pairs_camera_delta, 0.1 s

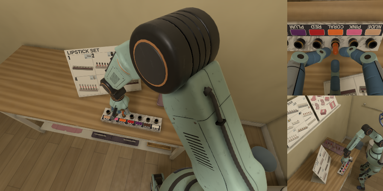R -115 82 725, 1 53 85, -75 -56 36, 20, tips 0 -18 146, 15 9 147, -16 9 147. Base. Head -3 56. Camera 746, 0 -56 -83

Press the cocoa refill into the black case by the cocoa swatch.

position x=+0 y=-4 z=-6 rotation rx=-0.1 ry=+0.0 rz=+0.0 thumb thumb_x=+0 thumb_y=+0 thumb_z=+0 index index_x=+0 index_y=+0 index_z=+0 middle middle_x=-1 middle_y=+0 middle_z=+0 | base forward=+0 left=+0 turn_left=+0.0
